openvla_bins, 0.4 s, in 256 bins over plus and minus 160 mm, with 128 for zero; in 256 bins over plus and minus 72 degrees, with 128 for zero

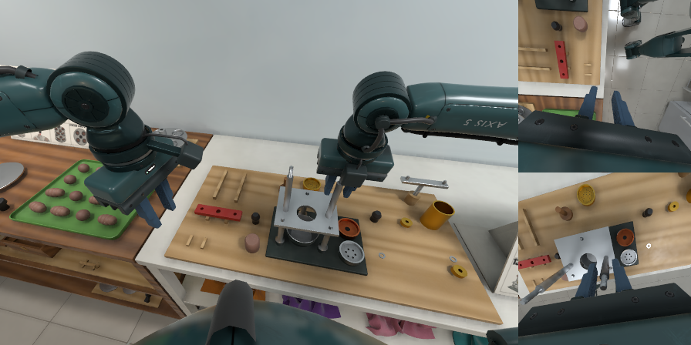R 163 36 444, 3 60 80, 98 13 -14, 28. L -166 67 363, 0 73 69, -36 64 -68, 28. Base. Camera 538, 0 -73 -68

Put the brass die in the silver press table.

128 86 93 128 128 128 157 128 128 128 128 128 128 64 128 128 128
